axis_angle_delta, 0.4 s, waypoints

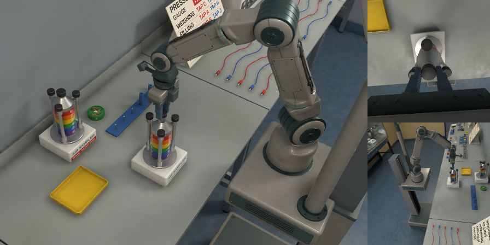R 466 136 275, 0 0 -100, 0 -100 0, 30. Base. Camera -51 996 1249, 32 -63 -71, -85 -52 8

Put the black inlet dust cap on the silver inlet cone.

position: 0.0 0.0 -0.3; gripper: 0.0
base: 0.0 0.0 0.0
